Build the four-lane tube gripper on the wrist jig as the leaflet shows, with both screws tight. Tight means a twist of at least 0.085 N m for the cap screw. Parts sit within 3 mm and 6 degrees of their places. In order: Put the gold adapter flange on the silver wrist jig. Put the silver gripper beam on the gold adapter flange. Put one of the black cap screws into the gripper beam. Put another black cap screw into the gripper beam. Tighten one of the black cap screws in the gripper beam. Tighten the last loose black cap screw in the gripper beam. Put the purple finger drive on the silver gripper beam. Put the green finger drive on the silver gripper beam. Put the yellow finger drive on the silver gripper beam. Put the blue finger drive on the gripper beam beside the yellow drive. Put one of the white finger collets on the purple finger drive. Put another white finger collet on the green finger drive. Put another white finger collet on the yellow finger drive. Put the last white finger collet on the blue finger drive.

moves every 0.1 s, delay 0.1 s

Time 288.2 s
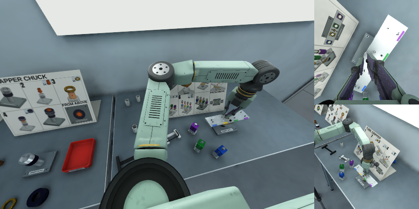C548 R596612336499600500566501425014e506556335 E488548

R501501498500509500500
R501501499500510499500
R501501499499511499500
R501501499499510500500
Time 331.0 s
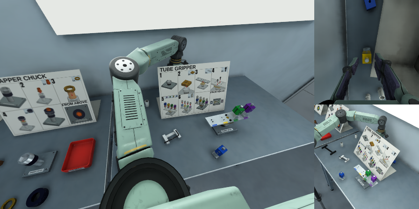C548 R529610402500600500530500405043e474551330 E488548

R500512500
R500509500
R500506500
R500504500
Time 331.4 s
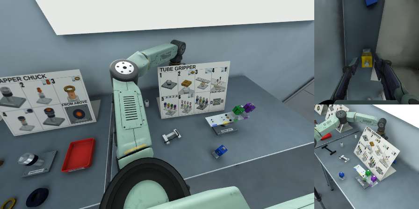C548 R529615402500600500530500405043e473553330 E488548

R500502500
hold
hold
R500500500500500500460
R500500500500500500460
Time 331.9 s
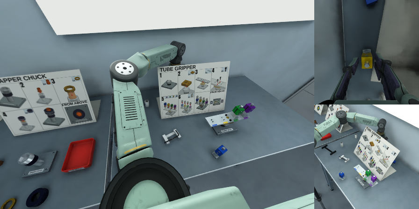C548 R529616402500600500530500405043e473553330 E488548

R500500500500500500460
R500500500500500500467
hold
hold
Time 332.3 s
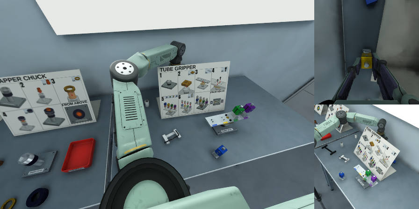C548 R529616402500600500530500405028e473554330 E488548

hold
hold
R500491500500498500500
R497483500500497500500
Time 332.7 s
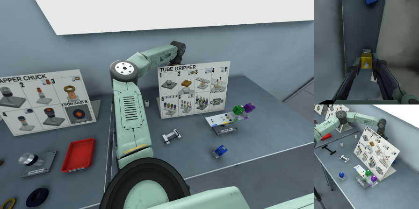C548 R529616402500600500530500405027e473554330 E488548

R486483497500497500500
R474489495500497500500
R466494494500497500500
R462497493500495500500
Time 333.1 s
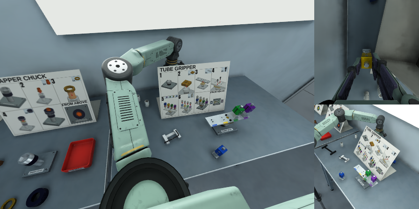C548 R521610400500600501535501406027e469550328 E488548

R460498493499494500500
R460498493499493500500
R463498491500492500500
R466498489500491500500
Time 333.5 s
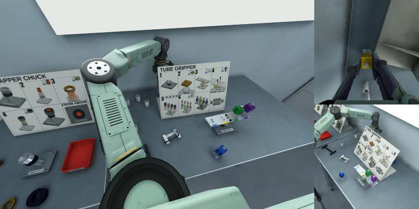C548 R505609397500600500543500410027e457549321 E488548

R467495485499489500500
R468492482499486500500e473501481
R470488481500484500500
R472485480500483500500
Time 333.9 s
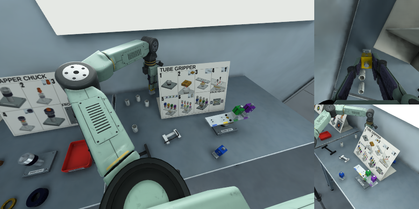C548 R489606389500600501561500421027e443547311 E488548

R474482479499483500500e479498478
R476482477499483500500e479502479
R478485475499483500500
R479486473499483500500
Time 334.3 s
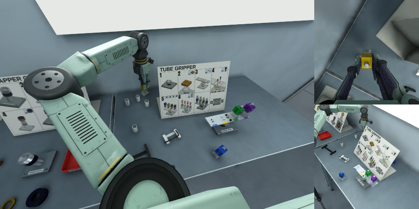C548 R480600381500600501577500437027e436546303 E488548

R482490469499485500500e482494472
R484492465499487500500e478504471
R489494463499487500500
R494495463499487500500
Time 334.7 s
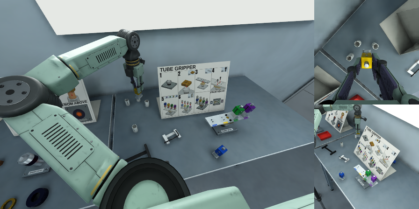C548 R473596367500600501589500455027e428544291 E488548

R502495464499488500500
R509495465499490500500e492496478
R513497465499491500500e490508485
R515498464499490500500e490510486
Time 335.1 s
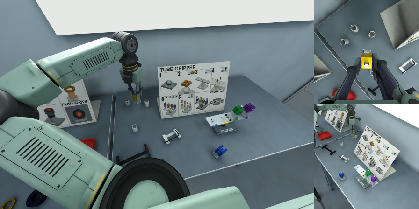C548 R474594352500600500596501471027e423542279 E488548

R516497464499490500500
R517496464499491500500
R517496467499492499500
R518496470500492499500
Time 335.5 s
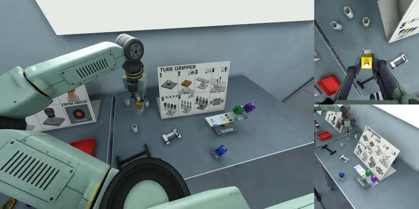C548 R481592336499600500599501484027e420542272 E488548

R522496474500492499500e499503500
R528496477499493500500e501505511
R533498482499494500500
R539498484499494500500e511493524
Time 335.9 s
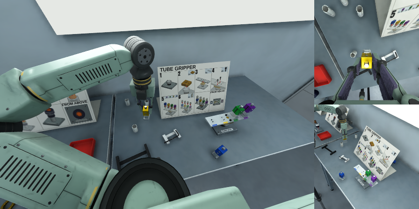C548 R492591326500600500600500496027e420542270 E488548

R541497487500494499500e513498532
R543497490500494499500e516501538
R541498493500494499500e520500538
R541497494500494499500e523501541
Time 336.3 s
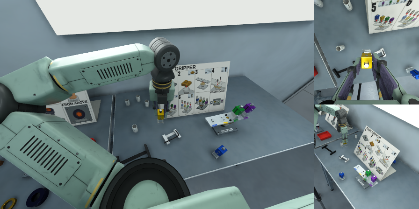C548 R511590321500600500600500506027e428539287 E488548

R538498496500495500500e525502538
R537499498500496500500e527505538
R537499500500496499500e529505536
R537498501500497499500e530499532
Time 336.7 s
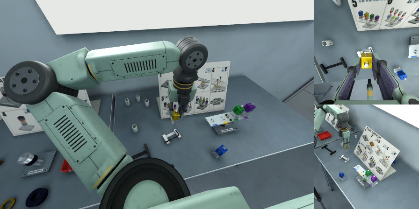C548 R525589320499600500599501512027e436540299 E488548

R537499502500497499500e532503532
R537500504500497500500e534504530
R538500506500497500500
R539499506e537501524
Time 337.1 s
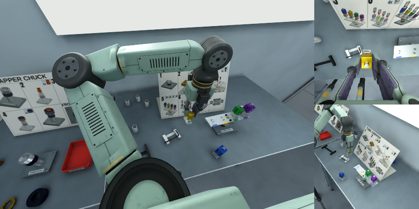C548 R541589321499600500599501517027e450541313 E488548

R539499506501498499500e538509525
R540500507500497499500
R538500507500497499500
R538498507501497499500
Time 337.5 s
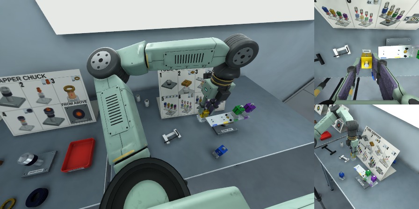C548 R558589324499600499598501520027e466541323 E488548

R537499507501497500500e536496509
R538500507500497500500
R537501507
R536502507
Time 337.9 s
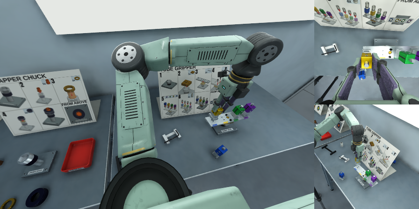C548 R574589327499600499597501524027e483539327 E488548

R532504506501499499500
R527505505
R520504504
R513502503
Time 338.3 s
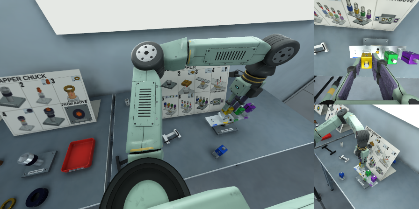C548 R588591330500600500597501525027e498540329 E488548

hold
hold
hold
R500500500
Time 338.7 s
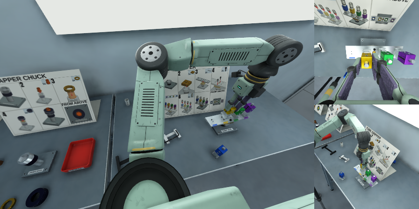C548 R589591331500600500597500525027e499540330 E488548

R501502499
R501505499
R500506499
R500505499
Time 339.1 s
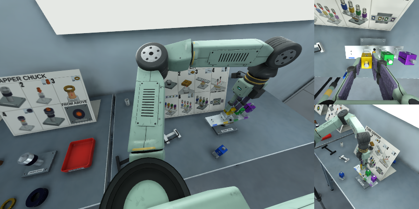C548 R589592331500600500597500525027e499540330 E488548

R500504500
R500504500
R500505500
R500505500
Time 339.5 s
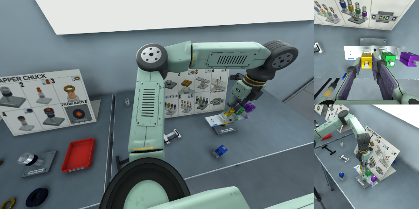C548 R589594330500600500597500525027e499541330 E488548

R500504500
R500504500
R500504500
R500505500
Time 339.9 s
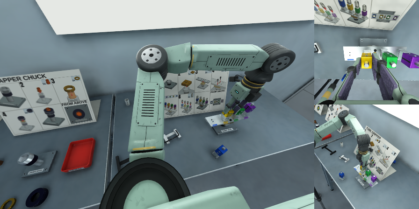C548 R589597330500600500597500525027e499542330 E488548

R500505500
R500500500
hold
hold
hold
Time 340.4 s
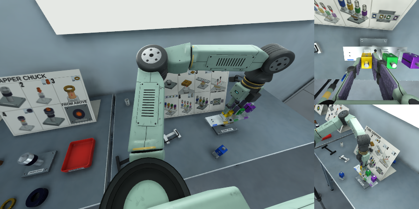C548 R589597330500600500597500525027e499542330 E488548

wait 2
R500500500500500500516
Re501504502
hold
Re501506502
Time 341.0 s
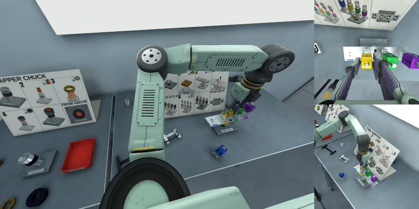C548 R589597331500600500597500525038e499543331 E488548

hold
hold
R501499500
Re501504502
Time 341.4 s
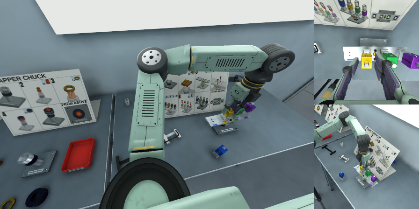C548 R589596330500600500597500525043e499544331 E488548

R500499500
Re500506502
hold
hold
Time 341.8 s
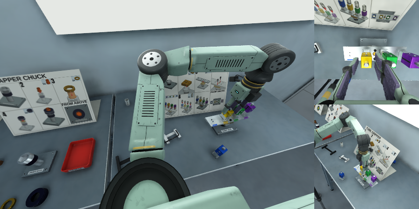C548 R590596330500600500597500525043e500545332 E488548

hold
R500491496
R501484491500501500500
R504481480500502500500
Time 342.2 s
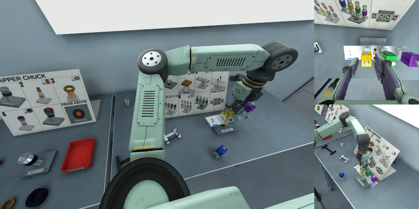C548 R590593329500600500597500525043e500544331 E488548

R505484471500504500500
R502491470500509500500
R498498473500514500500
R495502479499516500500
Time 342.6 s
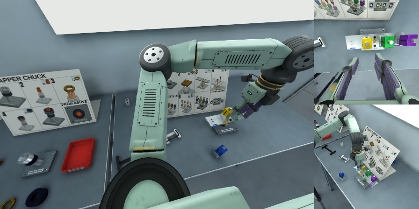C548 R591588318500600500599500516043e502541330 E488548

R494502481499516500500
R493503482500517500500
R492503484500517500500
R491505486500517501500
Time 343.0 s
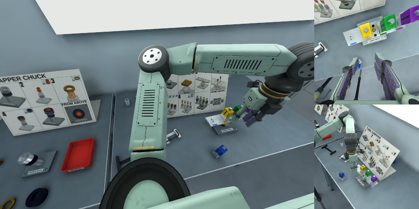C548 R588590309500600500599500488043e501543331 E488548

R491506487500517501500e498510504
R491506487499517500500
R490507487499516500500
R490508487500516500500
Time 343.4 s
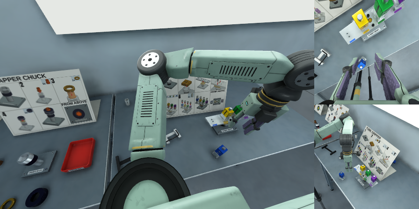C548 R585592304500600500594500467043e500546332 E488548

R490508488500517500500
R490509489500517500500
R490510489500517500500
R491510489500516501500
